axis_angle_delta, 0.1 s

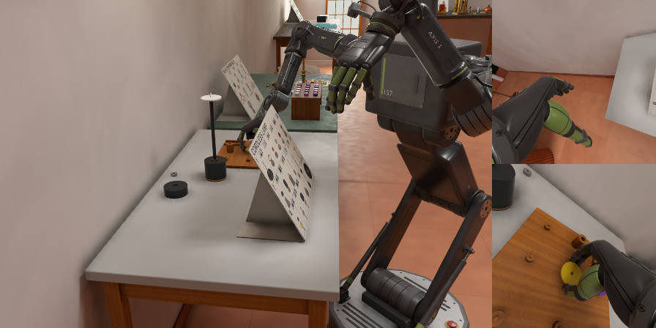R 278 -543 31, 0 0 -100, 61 -80 0, 44, tips 15 17 125, 24 76 125, 6 77 125, -10 40 62, -21 39 56. L 549 215 436, 0 0 -100, -100 0 0, 96, tips 15 12 123, 21 -106 124, 4 -106 125, -13 -107 122, -28 -104 102. Base. Camera 1267 873 708, -51 -76 -40, -82 57 -3

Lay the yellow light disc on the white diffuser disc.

right position: 0.0 0.0 0.8; gripper: 3.0; thumb: 0.0 0.6 0.0; index: -0.1 -0.3 0.0; middle: 0.0 -0.3 0.0; ring: 0.0 0.0 -0.3; little: 0.1 0.1 -0.2
left position: 0.0 0.0 0.0
base: 0.0 0.0 0.0
